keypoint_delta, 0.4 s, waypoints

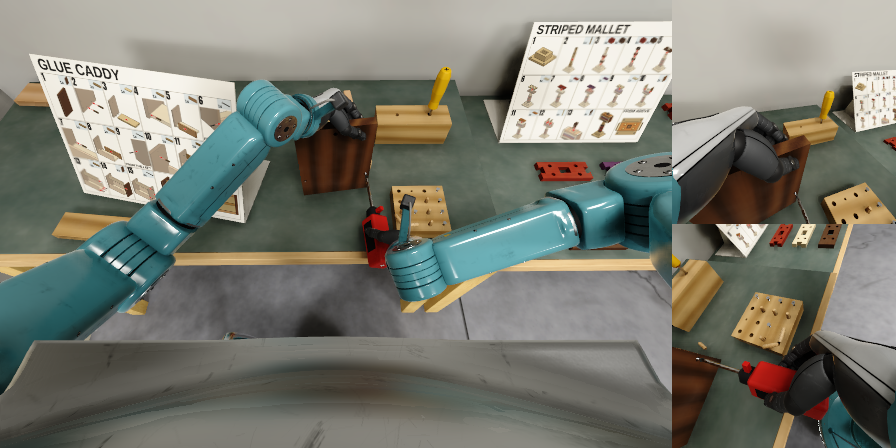R 94 550 270, -52 61 59, 80 59 9, 36, tips 15 19 124, 20 70 125, 4 71 125. L 46 421 433, 67 74 2, 4 -2 -100, 11, tips 17 -36 124, 20 -62 125, 4 -61 125. Base. Head 0 62. Camera 1410, 0 88 47, 100 0 0

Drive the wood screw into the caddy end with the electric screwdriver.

R519520507482460498440460493t508535489i499477493m500487496 L502510498497501507499501485t504457474i499530485m501517492 B500500500
